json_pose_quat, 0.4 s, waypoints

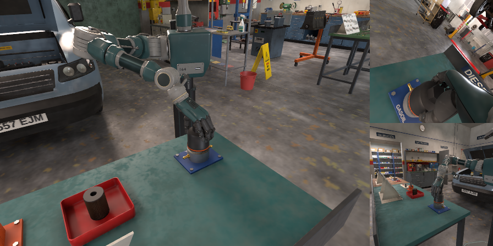R 516 -13 113, 0 0 -100, 58 82 0, 73, tips 15 5 125, 21 93 126, 4 93 125, -13 89 121, -28 89 109. Base. Camera 1160 -119 531, -86 8 -50, 11 99 -3
{"arm": {"position": [0.516, -0.013, 0.113], "rotation": [0.001, 0.302, 0.953, -0.002], "gripper": 0.073, "thumb": [0.015, 0.005, 0.125], "index": [0.021, 0.093, 0.126], "middle": [0.004, 0.093, 0.125], "ring": [-0.013, 0.089, 0.121], "little": [-0.028, 0.089, 0.109]}, "base": [0.000, 0.000, 0.000]}

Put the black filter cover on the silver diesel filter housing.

{"arm": {"position": [0.516, -0.013, 0.111], "rotation": [0.001, 0.501, 0.865, -0.002], "gripper": 0.058, "thumb": [0.016, 0.039, 0.120], "index": [0.020, 0.070, 0.126], "middle": [0.004, 0.080, 0.124], "ring": [-0.013, 0.090, 0.122], "little": [-0.028, 0.090, 0.109]}}
